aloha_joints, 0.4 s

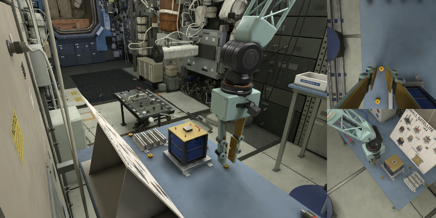R joints 12 46 105 0 29 -94, 777 -162 872, 0 1 -100, 99 -16 -1, 29. Torso joints 152. Camera 1262 250 1327, -45 -79 -42, -87 50 -1
[0.215, 0.802, 1.832, 0.008, 0.513, -1.634, 0.17, 0.152]

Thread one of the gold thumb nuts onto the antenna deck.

[0.214, 0.803, 1.839, 0.001, 0.497, -1.626, 0.17, 0.152]
